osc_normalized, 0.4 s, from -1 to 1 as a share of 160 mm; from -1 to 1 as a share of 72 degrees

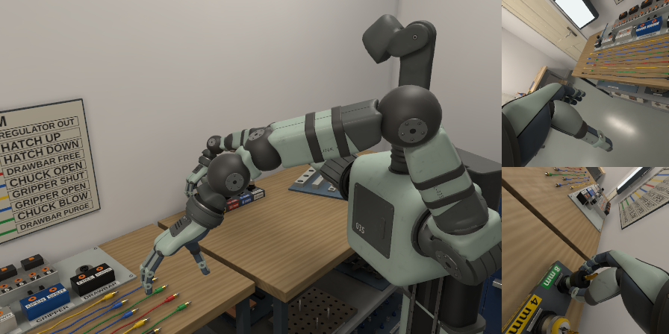R 376 -705 944, -1 0 -100, 96 27 -1, 29, tips 13 18 104, 20 60 105, 5 60 105, -8 34 55. L 571 72 1155, 0 0 -100, -100 0 0, 81, tips 13 10 103, 18 -89 104, 3 -89 105, -11 -90 102. Base. Camera 644 697 1579, -30 -89 -35, -94 33 -3

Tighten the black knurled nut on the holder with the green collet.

[-0.001, 0.004, 0.003, 0.003, 0.002, -0.317, 0.73, 0.012, 0.093, -0.043, -0.002, -0.063, -0.021, -0.005, -0.059, -0.023, 0.000, 0.000, -0.009, 0.000, 0.000, 0.000, 0.000, 0.000, 0.000, -1.00, 0.000, 0.000, 0.000, 0.000, 0.000, 0.000, 0.000, 0.000, 0.000, 0.000, 0.000, 0.000, 0.000, 0.000, 0.000]
